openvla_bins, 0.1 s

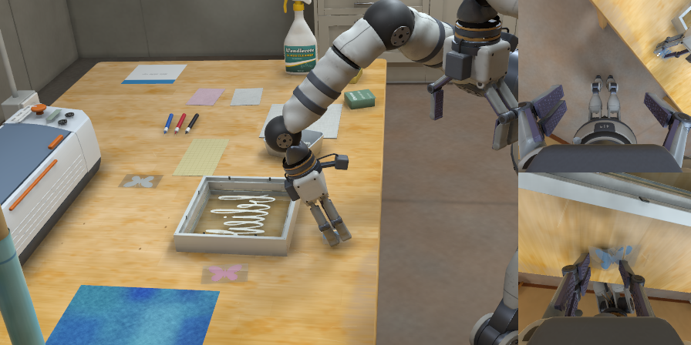R 153 109 1327, 47 78 41, -1 -46 89, 49. L 324 -64 1027, 7 87 49, -57 -36 74, 120. Camera 773, -8 -87 -48

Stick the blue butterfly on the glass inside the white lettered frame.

128 128 129 128 128 128 97 128 128 128 128 128 128 255
